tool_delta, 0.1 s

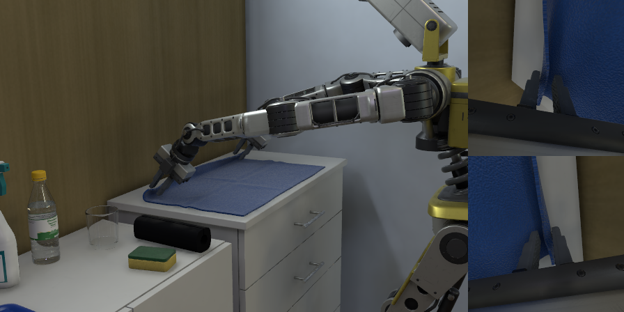R 10 448 2096, -54 79 28, -70 -61 37, 19. L -229 448 1657, -57 78 26, 68 62 -39, 20. Camera 1331, 0 21 98, 100 2 0

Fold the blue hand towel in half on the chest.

R500501499500500500526 L499498499500500500520
